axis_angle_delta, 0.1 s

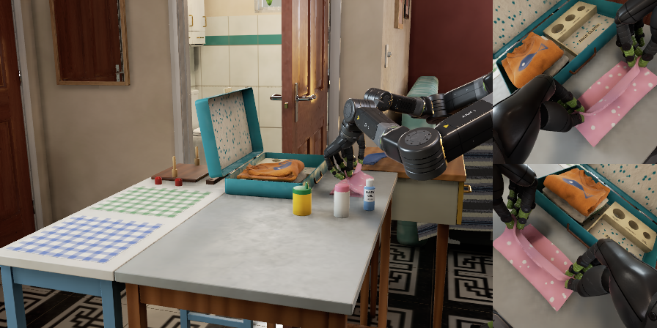R 507 -95 68, -21 21 -95, 94 29 -14, 2, tips 15 34 126, 22 50 126, 3 51 126, -12 47 122, -28 49 110. L 513 58 68, -22 -20 -95, -93 34 15, 0, tips 15 -37 126, 22 -50 126, 3 -50 126, -13 -47 122, -27 -49 109. Base. Camera 239 1677 460, 34 -92 -22, -94 -34 -2

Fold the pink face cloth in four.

right position: 1.1 0.0 -1.2; rotation: 0.00 1.00 -0.01 3.3; gripper: 0.0; thumb: 0.2 2.0 -0.6; index: -0.2 -0.9 -0.3; middle: 0.1 -0.6 -0.3; ring: 0.0 0.1 0.0; little: 0.0 0.0 0.0
left position: 1.1 0.0 -1.2; rotation: 0.07 1.00 0.00 3.5; thumb: 0.2 -1.8 -0.6; index: -0.2 0.9 -0.4; middle: 0.1 0.4 -0.2; little: 0.0 -0.1 0.0
base: 0.0 0.0 0.0
